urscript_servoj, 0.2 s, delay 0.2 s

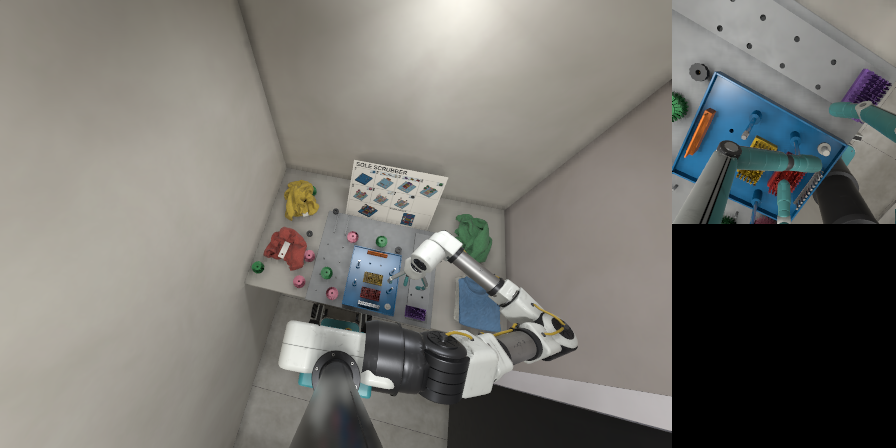R joints 31 64 -54 125 -119 87 57, 315 -234 944, 0 0 -100, -100 7 0, 92, tips 0 35 175, 53 30 199, -53 31 200. Torso joints 532. Base. Camera 32 0 2033, 40 7 -92, 16 -99 -1
servoj([0.5391, 1.1235, -0.9341, 2.1872, -2.0825, 1.5259, 1.0025])
rq_move(121)
set_thumb([0.000, 0.035, 0.175])
set_index([0.053, 0.030, 0.199])
set_middle([-0.053, 0.031, 0.200])
set_torso([0.532])
set_base([0.000, 0.000, 0.0000])

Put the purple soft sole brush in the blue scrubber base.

servoj([0.3720, 1.4005, -0.9527, 2.2522, -2.0825, 1.2484, 0.9416])
rq_move(122)
set_middle([-0.054, 0.031, 0.199])
set_base([0.000, 0.000, 0.0003])
